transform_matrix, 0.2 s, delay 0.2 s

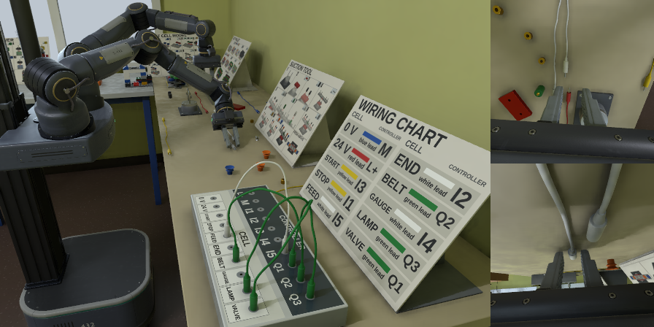R 587 -152 797, 3 -77 -64, 100 3 0, 24. L 562 214 931, 0 0 -100, -100 -2 0, 26. Base. Camera 337 -1306 1267, 22 88 -42, 97 -25 0
right matrix: -0.018 0.999 0.026 0.587 0.642 0.032 -0.766 -0.152 -0.767 0.003 -0.642 0.797; gripper: 0.024
left matrix: 0.023 -1.000 -0.002 0.562 -1.000 -0.023 -0.002 0.214 0.001 0.002 -1.000 0.931; gripper: 0.026
base: 0.000 0.000 0.000

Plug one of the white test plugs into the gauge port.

right matrix: -0.018 0.999 0.026 0.587 0.642 0.032 -0.766 -0.153 -0.767 0.003 -0.642 0.797; gripper: 0.000
